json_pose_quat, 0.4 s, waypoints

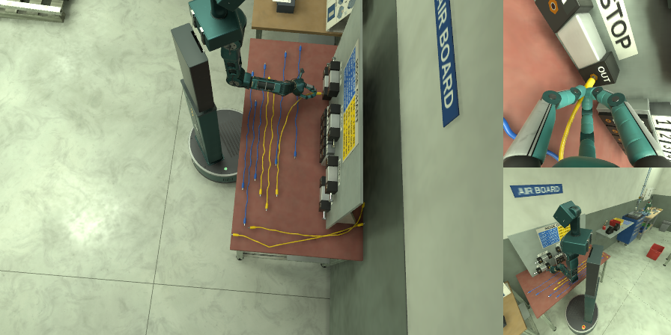R 500 -187 86, 77 -42 -48, -20 -88 44, 0, tips 0 -11 153, 3 2 152, -9 5 154. Base. Camera -346 -1001 2122, 15 26 -95, 90 -43 3
{"arm": {"position": [0.500, -0.187, 0.086], "rotation": [0.248, 0.860, 0.010, 0.446], "gripper": 0.000, "thumb": [0.000, -0.011, 0.153], "index": [0.003, 0.002, 0.152], "middle": [-0.009, 0.005, 0.154]}, "base": [0.000, 0.000, 0.000]}

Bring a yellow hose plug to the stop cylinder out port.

{"arm": {"position": [0.502, -0.189, 0.086], "thumb": [0.000, -0.003, 0.149], "index": [-0.002, -0.001, 0.149], "middle": [0.002, -0.001, 0.148]}}
